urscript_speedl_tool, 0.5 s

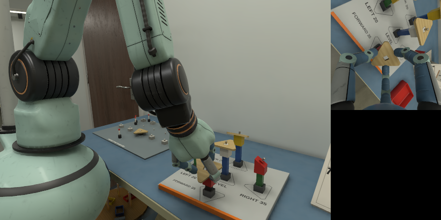R 82 247 455, 36 82 44, 93 -29 -22, 39, tips 0 -28 147, 24 14 147, -24 13 147. Base. Camera 348, -1 23 97, 100 4 0

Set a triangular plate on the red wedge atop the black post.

speedl(in_tool([0.008, -0.001, 0.010, 0.00, 0.00, 0.00]), a=5)
rq_move(211)
set_thumb([0.000, 0.000, 0.000])
set_index([0.000, 0.000, 0.000])
set_middle([0.000, 0.000, 0.000])
set_base([0.000, 0.000, 0.000])
